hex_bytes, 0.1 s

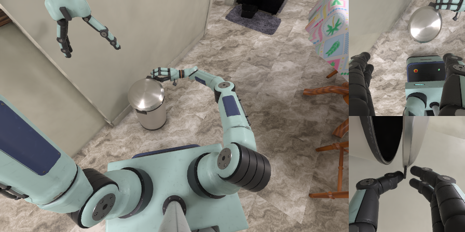R -143 769 714, -100 5 -7, -4 -98 -17, 12, tips 0 -18 176, 15 16 178, -15 17 178. L -317 365 485, 0 100 0, 98 0 17, 152, tips 0 92 177, 15 -91 178, -15 -91 178. Camera 1166, 0 89 46, 100 0 0

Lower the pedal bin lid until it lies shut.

8057E48027F27F181DEC8800800800800800800800800800800800800800800800000800800800800800800800800800
